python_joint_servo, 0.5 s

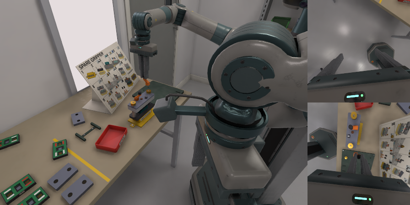R joints 111 41 -99 102 -73 91 5, 593 -216 197, 0 1 -100, 82 -57 -1, 14. L joints -14 124 24 113 123 -83 32, 462 428 276, 0 0 -100, 0 -100 0, 128. Torso joints 604. Base. Camera 563 588 604, -2 -81 -59, -100 3 -1
right.servo_j([1.933, 0.712, -1.720, 1.778, -1.282, 1.593, 0.091])
right.gripper.move(0.014)
left.servo_j([-0.239, 2.172, 0.414, 1.971, 2.155, -1.451, 0.565])
left.gripper.move(0.128)
torso.move(0.604)
base.move(0.000, 0.000, 0.000)

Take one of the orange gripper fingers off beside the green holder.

right.servo_j([1.854, 0.915, -1.788, 1.846, -1.405, 1.531, -0.042])
right.gripper.move(0.000)
left.servo_j([-0.240, 2.172, 0.414, 1.971, 2.154, -1.451, 0.565])
